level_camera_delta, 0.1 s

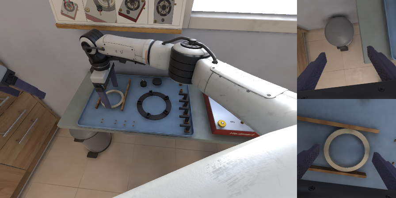R -173 473 397, 0 100 0, -9 0 -100, 121. L -447 372 316, 3 95 31, 99 0 -10, 93. Base. Head -20 52. Camera 515, 0 79 62, 100 0 0

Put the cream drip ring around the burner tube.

R499511500500500500505 B500500500 E500500
